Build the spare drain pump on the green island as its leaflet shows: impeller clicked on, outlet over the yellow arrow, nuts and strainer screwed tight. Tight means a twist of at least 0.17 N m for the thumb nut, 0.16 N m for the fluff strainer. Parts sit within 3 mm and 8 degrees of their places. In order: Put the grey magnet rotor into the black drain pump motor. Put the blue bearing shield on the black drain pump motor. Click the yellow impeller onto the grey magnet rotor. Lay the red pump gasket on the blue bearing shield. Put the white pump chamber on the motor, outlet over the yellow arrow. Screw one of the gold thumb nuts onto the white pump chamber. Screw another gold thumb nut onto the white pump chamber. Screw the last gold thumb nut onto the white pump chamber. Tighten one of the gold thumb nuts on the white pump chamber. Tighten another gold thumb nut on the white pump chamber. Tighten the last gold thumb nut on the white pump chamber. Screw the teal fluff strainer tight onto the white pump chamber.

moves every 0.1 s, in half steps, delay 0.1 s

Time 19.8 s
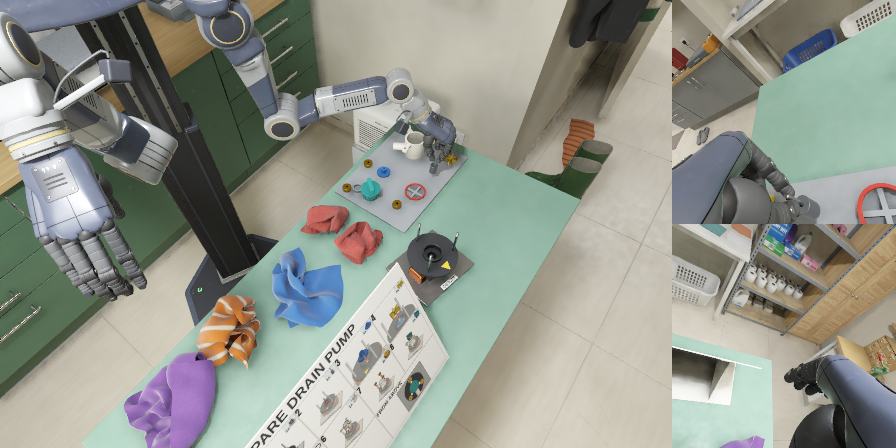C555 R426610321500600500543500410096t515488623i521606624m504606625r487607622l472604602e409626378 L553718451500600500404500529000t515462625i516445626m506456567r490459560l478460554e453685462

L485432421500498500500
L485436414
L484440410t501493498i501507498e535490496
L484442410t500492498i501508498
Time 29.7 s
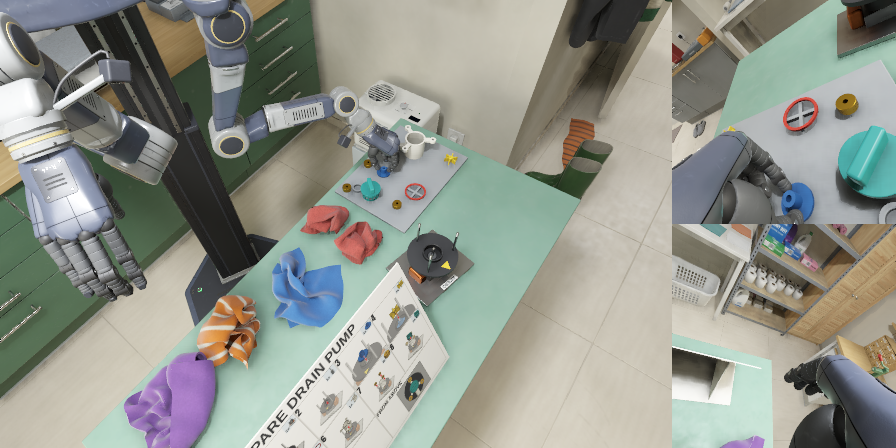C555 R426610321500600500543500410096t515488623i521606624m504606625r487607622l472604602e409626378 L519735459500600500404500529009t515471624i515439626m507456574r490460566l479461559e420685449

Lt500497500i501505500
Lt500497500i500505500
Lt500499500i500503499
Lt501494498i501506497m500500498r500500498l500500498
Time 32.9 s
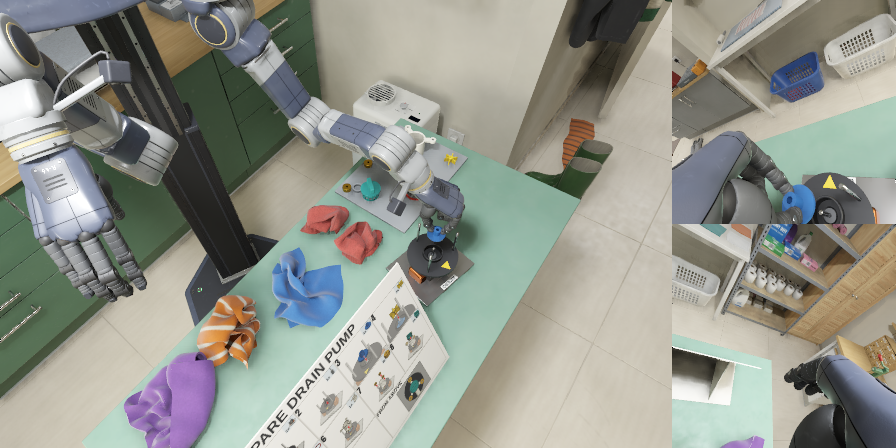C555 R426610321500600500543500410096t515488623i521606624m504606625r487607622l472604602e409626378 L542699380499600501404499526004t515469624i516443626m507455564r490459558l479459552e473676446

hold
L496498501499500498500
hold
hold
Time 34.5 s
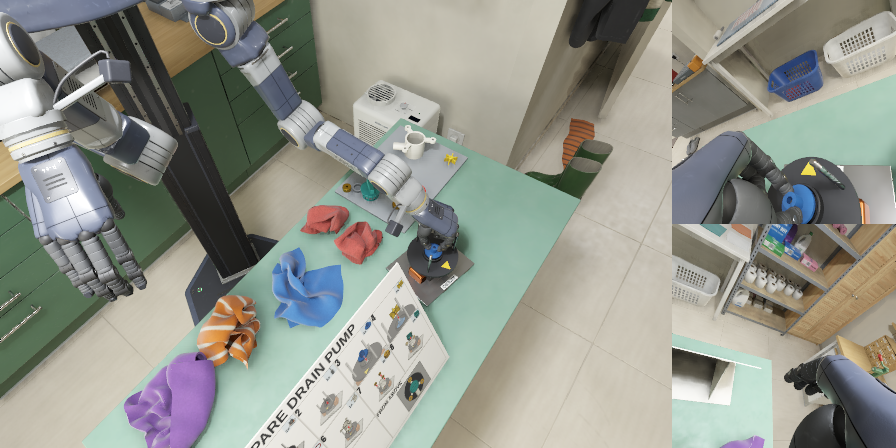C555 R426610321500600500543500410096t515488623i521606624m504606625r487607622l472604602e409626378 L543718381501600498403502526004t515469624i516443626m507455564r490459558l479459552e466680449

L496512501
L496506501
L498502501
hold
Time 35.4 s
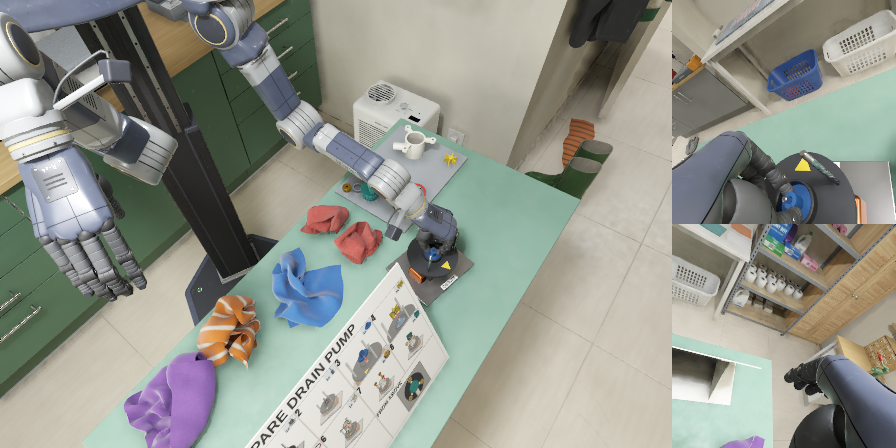C555 R426610321500600500543500410096t515488623i521606624m504606625r487607622l472604602e409626378 L543721381501600498403502526005t515469624i516443626m507455564r490458557l479459552e466680449

L496498501t500504500i499496500
Lt500505500i499495500
Lt500505500i499495500
Lt500506500i499494500
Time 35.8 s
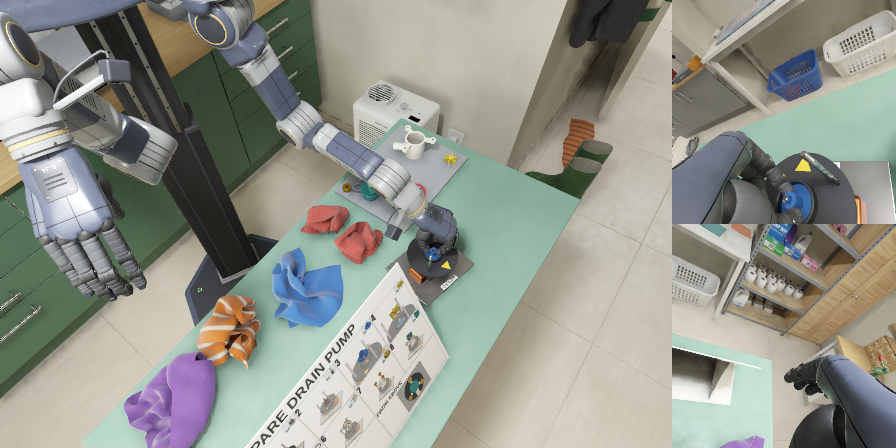C555 R426610321500600500543500410096t515488623i521606624m504606625r487607622l472604602e409626378 L543721381501600498403502526006t515470624i516442626m507455564r491459558l479459552e465680449

Lt500507501i499493501
Lt500508501i499493501
Lt500508501i499493501
Lt500509501i499492501
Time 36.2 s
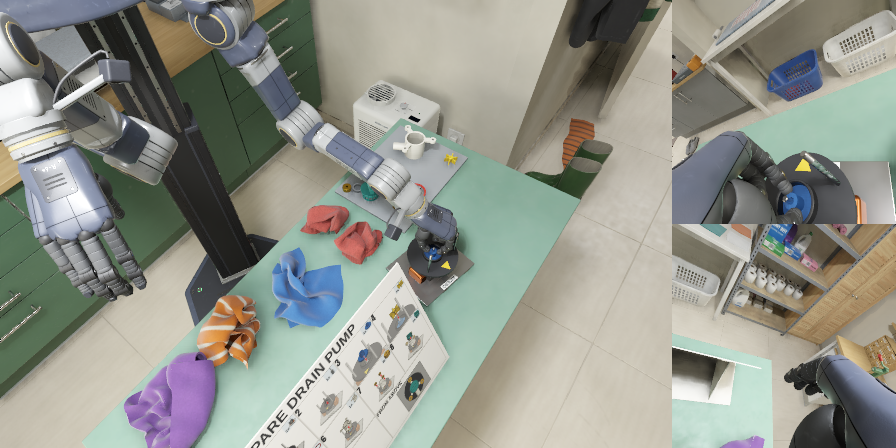C555 R426610321500600500543500410096t515488623i521606624m504606625r487607622l472604602e409626378 L542720381501600498403502526008t515470623i516440625m507455564r491459558l479459552e465680449

Lt500509502
Lt500510502i499492502
Lt500504502i499495501m499501510r499501508l500502507
L496500501t500501501i500498501m500501506r500501505l500501504
L496492501i500497500l500501503
L498480501t499504501i499494501m500500502r500500502l500500502
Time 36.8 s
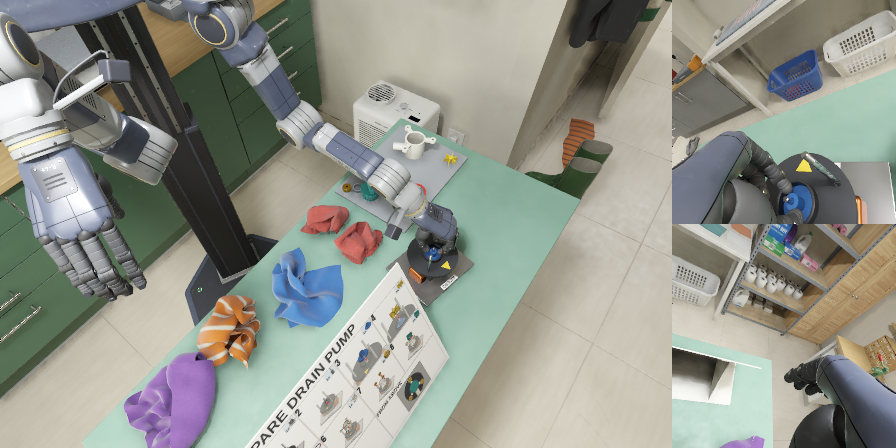C555 R426610321500600500543500410096t515488623i521606624m504606625r487607622l472604602e409626378 L542720381501600498403502526008t516471624i516439625m506456571r490460563l478461557e466680449

L498456501t499507500i499491500e517492500
L496438501
L498430505m500500502r500500502l501500501
L502430512500502500500
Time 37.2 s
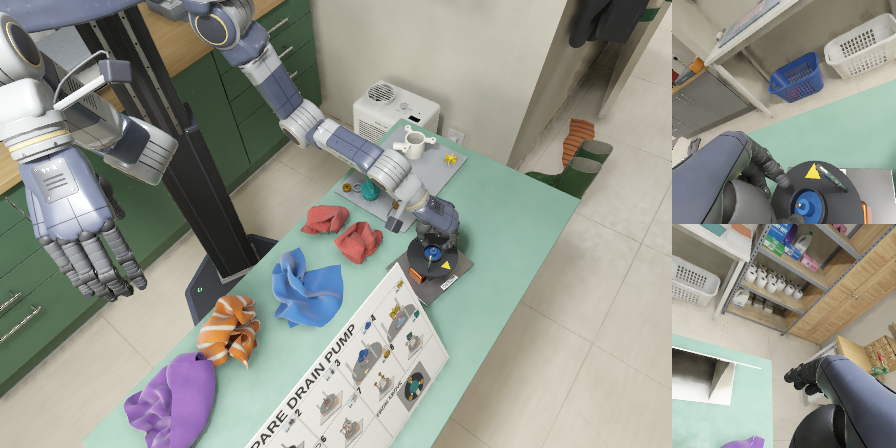C555 R426610321500600500543500410096t515488623i521606624m504606625r487607622l472604602e409626378 L542712381501600498403502526018t515476624i515431625m506456572r490460565l478461559e468679449

L507440533
L514454559503504501500
L522476581501506502500
L525496597500506500500
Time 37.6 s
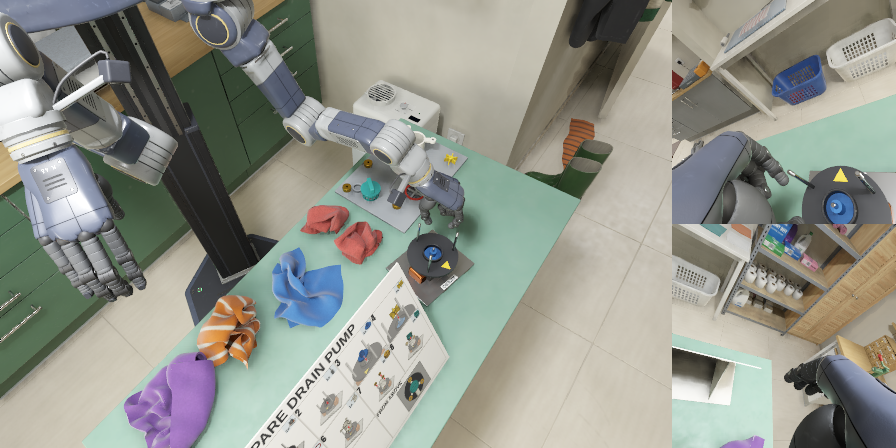C555 R426610321500600500543500410096t515488623i521606624m504606625r487607622l472604602e409626378 L544699388501600499404502528020t514478624i515429625m507456574r490460566l479461559e470679450

L525512603500506500500
L527518603500506500500
L527522601502508499500
L526526599502508499500e491502529
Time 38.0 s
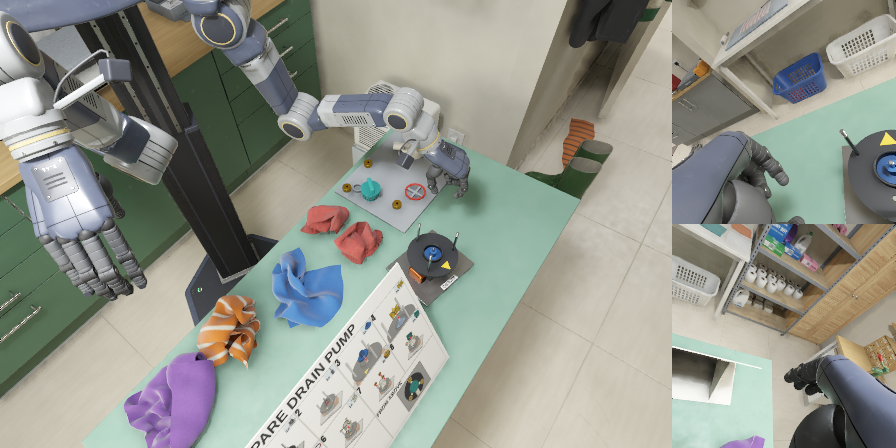C555 R426610321500600500543500410096t515488623i521606624m504606625r487607622l472604602e409626378 L551701410501600498405501532020t514478624i515429625m507456574r490460566l479461559e465681457

L527528601501506502500
L527530601500506500500
L526532599502506499500
L524534600502506499500
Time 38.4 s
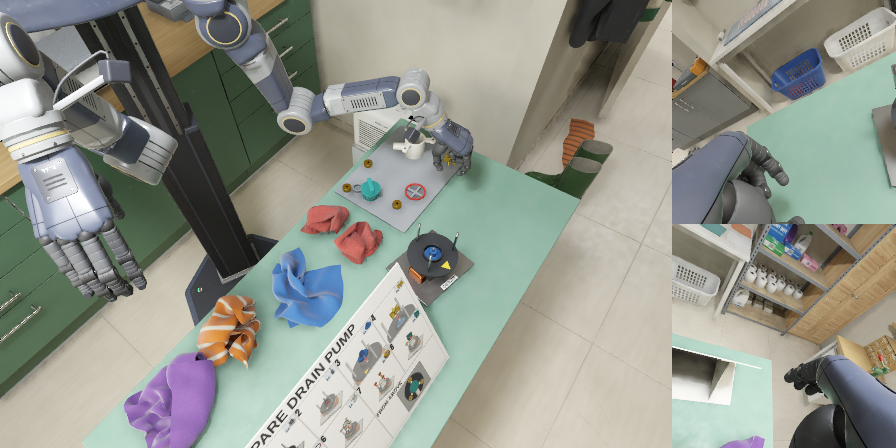C555 R426610321500600500543500410096t515488623i521606624m504606625r487607622l472604602e409626378 L558709435500600499408501538020t514478624i515429625m507456574r490460566l479461559e463681464

L525536597500506500500
L525540595500506500500
L522544588502506499500
L519544578502506499500
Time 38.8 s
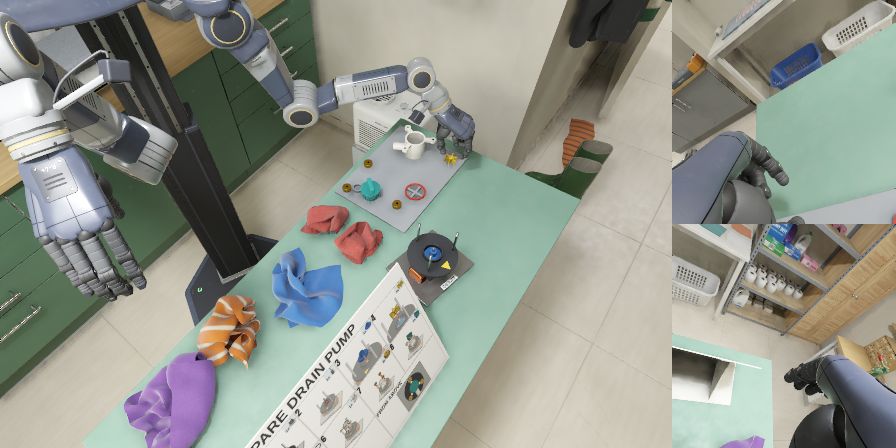C555 R426610321500600500543500410096t515488623i521606624m504606625r487607622l472604602e409626378 L564716454500600499409500542020t514478624i515429625m507456574r490460566l479461559e466679468

L513536555
L505524532499502498500
L501510515
L498502505
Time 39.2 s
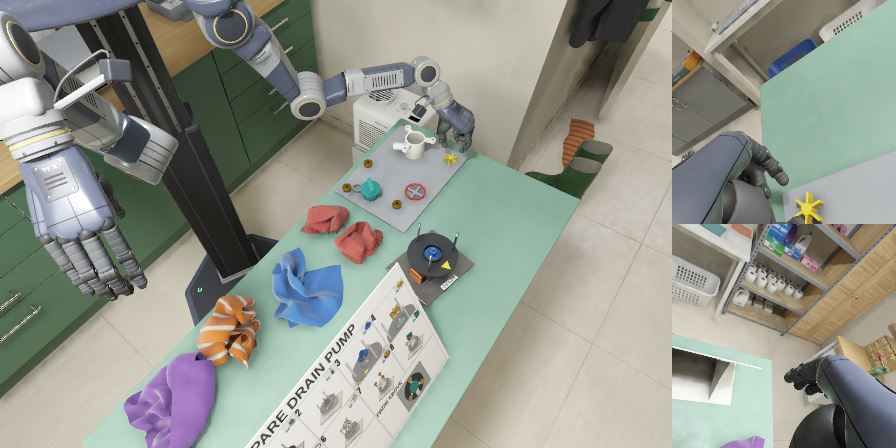C555 R426610321500600500543500410096t515488623i521606624m504606625r487607622l472604602e409626378 L568725467500600500411500545020t514478624i515429625m507456574r490460566l479461559e469677471

hold
hold
L497504499
L497512499
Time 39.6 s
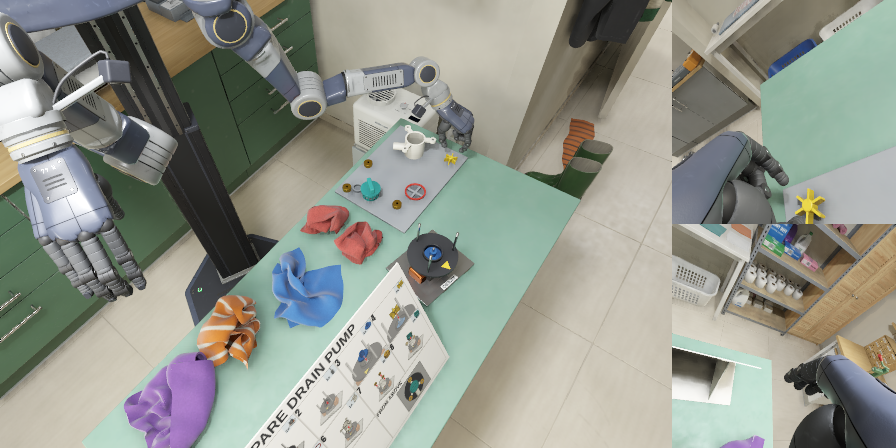C555 R426610321500600500543500410096t515488623i521606624m504606625r487607622l472604602e409626378 L568725467500600500411500545020t514478624i515429625m507456574r490460566l479461559e469677472

L496524499
L496532501
L498534501
L498530501
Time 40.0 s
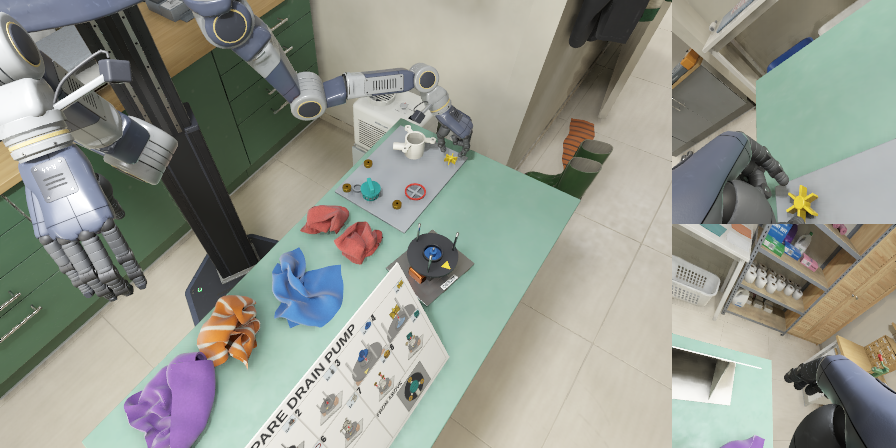C555 R426610321500600500543500410096t515488623i521606624m504606625r487607622l472604602e409626378 L567731467500600500411500545020t514478624i515429625m507456574r490460566l479461559e469677471

L496520501
L496512501
hold
hold
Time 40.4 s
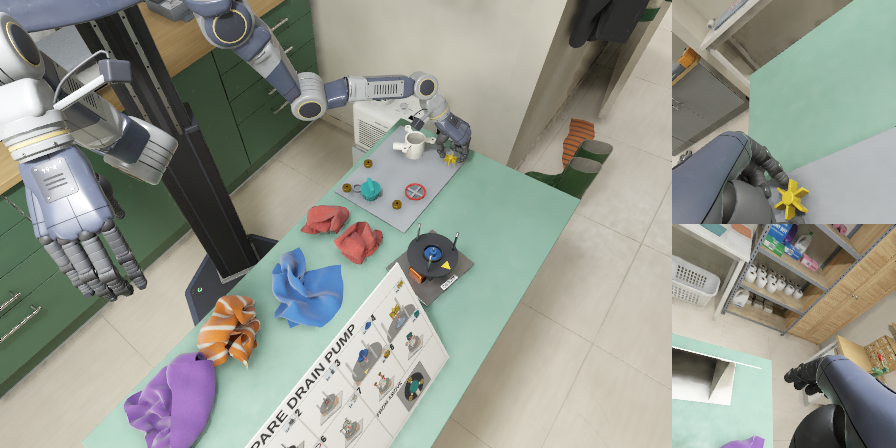C555 R426610321500600500543500410096t515488623i521606624m504606625r487607622l472604602e409626378 L568736467500600500411500545020t514478624i515429625m507456574r490460566l479461559e469677471

Lt501497500i500503500
Lt501496500i500504500
hold
Lt500497500i500504500
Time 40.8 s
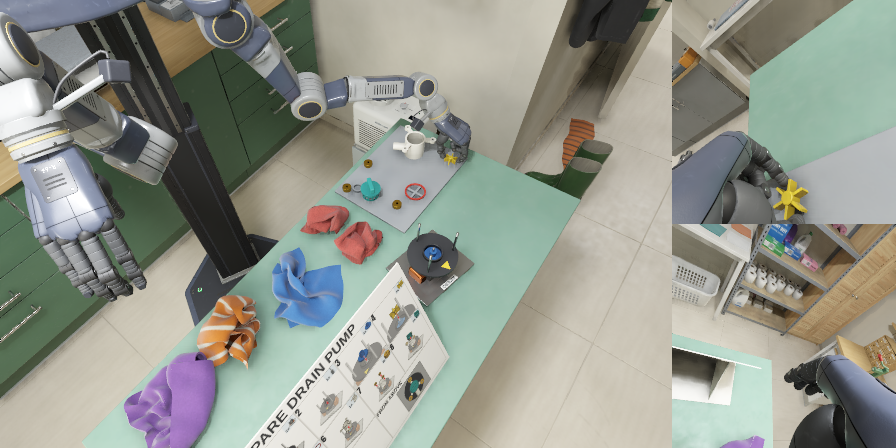C555 R426610321500600500543500410096t515488623i521606624m504606625r487607622l472604602e409626378 L568736467501600500411501545017t515475624i515430625m507456574r490460566l479461559e469677471

Lt500497500i500504500
Li500505500
Lt500497500i501505500
Li501506500
Lt500497501i501506500
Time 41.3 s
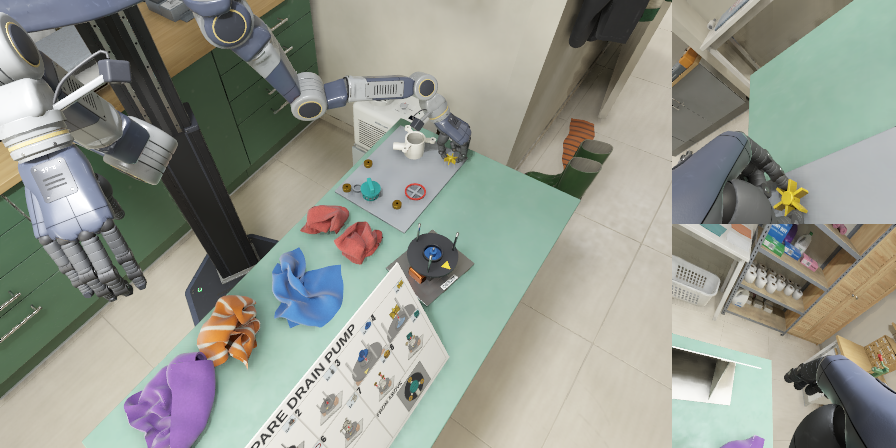C555 R426610321500600500543500410096t515488623i521606624m504606625r487607622l472604602e409626378 L568736467501600500411501545011t515472624i515434626m507456574r490460566l479461559e469677471

Li500506500
Lt500496500i501507499
Lt500494499i500504499
Li501506498
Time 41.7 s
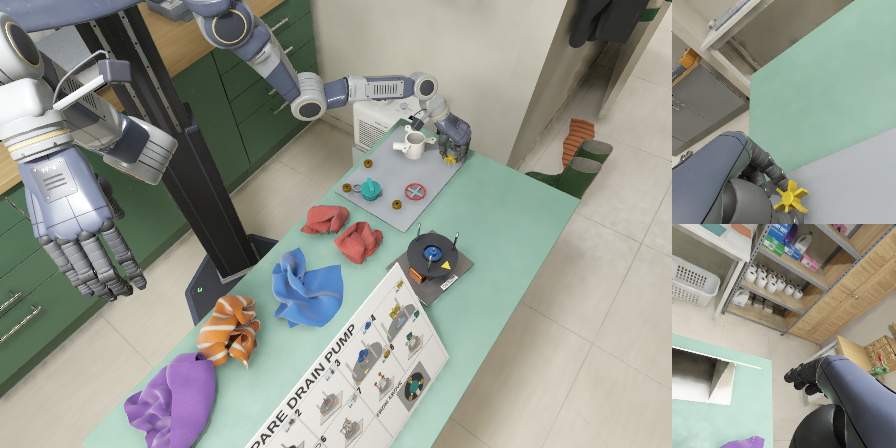C555 R426610321500600500543500410096t515488623i521606624m504606625r487607622l472604602e409626378 L568736467501600500411501545008t515470625i515438626m507456574r490460566l479461559e469677471

Lt500491497i501510497m500500498r500499498l500500499
Lt501487496i502514495m500500497r500500497l500500497
Lm500500497
Li502513496m500500497r500500497
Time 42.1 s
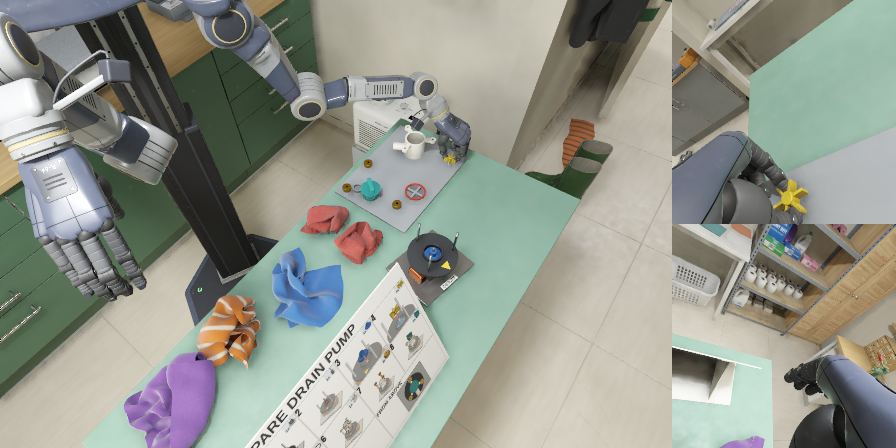C555 R426610321500600500543500410096t515488623i521606624m504606625r487607622l472604602e409626378 L568736467501600500411501545005t515468624i515439626m507456572r490460565l479461558e469677471

Lm500500497r500500497l501499498
hold
Lm500500497r500500497l501499498
Lm500500497l500500498
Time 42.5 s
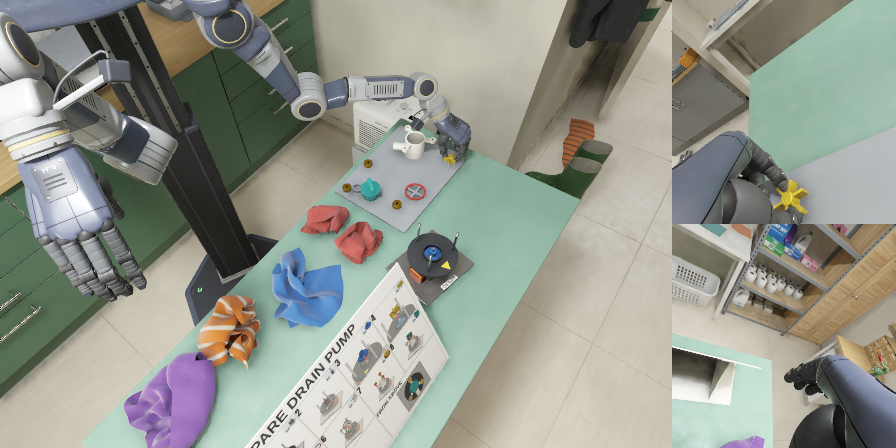C555 R426610321500600500543500410096t515488623i521606624m504606625r487607622l472604602e409626378 L568736467500600500411501545005t515468624i516440625m507456569r490460561l479460555e469677471

L497500499
L497492497m500500497r500499497l500500498e500500506
L494482489
L491464475502498499500
